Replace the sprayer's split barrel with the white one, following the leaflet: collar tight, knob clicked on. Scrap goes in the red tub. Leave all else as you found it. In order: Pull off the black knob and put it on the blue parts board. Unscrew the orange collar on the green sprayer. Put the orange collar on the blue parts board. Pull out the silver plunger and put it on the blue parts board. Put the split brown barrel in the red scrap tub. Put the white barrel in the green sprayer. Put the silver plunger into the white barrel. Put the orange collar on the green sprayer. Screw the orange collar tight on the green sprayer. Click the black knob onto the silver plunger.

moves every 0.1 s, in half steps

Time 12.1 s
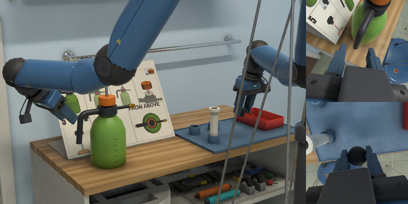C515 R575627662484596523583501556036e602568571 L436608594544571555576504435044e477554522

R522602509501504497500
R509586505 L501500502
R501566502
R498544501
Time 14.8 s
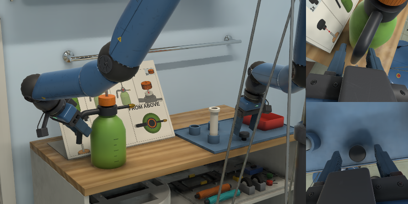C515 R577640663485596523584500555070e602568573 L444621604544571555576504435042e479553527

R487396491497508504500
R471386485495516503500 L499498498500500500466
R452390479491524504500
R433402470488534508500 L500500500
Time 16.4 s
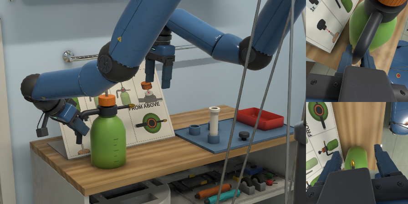C515 R498591629494600504559507420070e569559587 L444621603544571555576504435021e479553527

R382484448490564498500
R382484448492564497500
R387484450494562496500
R403486455496554497500
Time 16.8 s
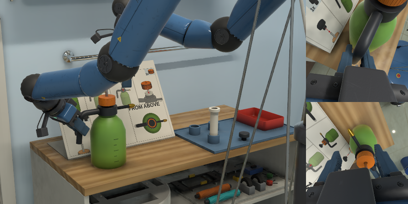C515 R473588618499600501516501401070e549546588 L444621603544571555576504435021e479553527

R420488463496544497500
R443490474497532499500
R464492486500520500500
R484498494500510500500
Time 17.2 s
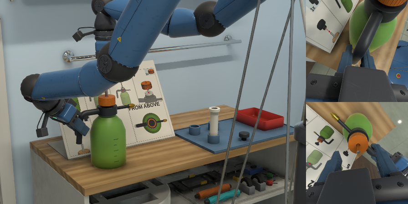C515 R462586614501600500495500400070e537535587 L444621603544571555576504435021e479553527

hold
hold
hold
R499516498500500500492
R501534497
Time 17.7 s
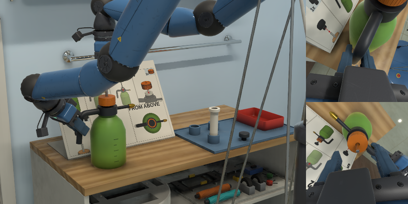C515 R462588613500600500494500400070e537535587 L444621603544571555576504435021e479553527

R502552499
R502562499
R502552499
R499534498
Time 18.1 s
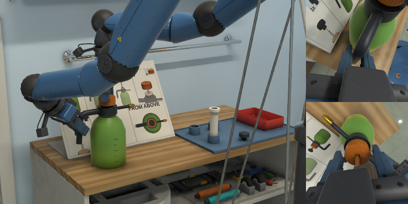C515 R462599613501600500494500400062e537535587 L444621603544571555576504435021e479553527

R499516498
hold
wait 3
R500500500500500500479
hold
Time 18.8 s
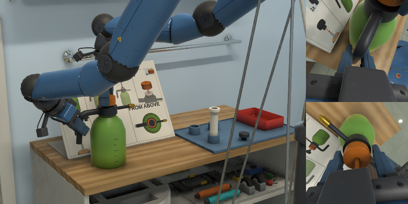C515 R462602613500600500494500400062e537535587 L444621603544571555576504435021e479553527

hold
hold
hold
hold
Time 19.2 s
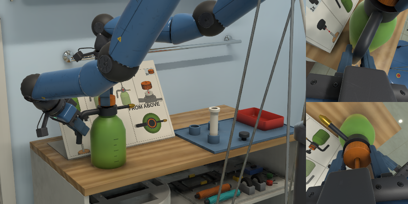C515 R462602613501600500494500400051e537535587 L444621603544571555576504435021e479553527

R502498499500474500500
R500498500500432500500
R500498500500402500500
R500498500500394500500
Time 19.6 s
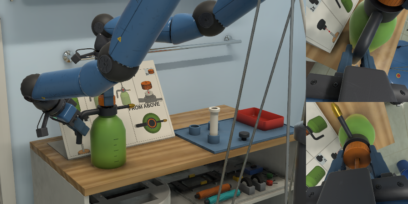C515 R462602613500600500538500407051e537535587 L444621603544571555576504435021e479553527

R500498500500392500500
R500498500500392500500
R500498500500394500500
R500498500500394500500
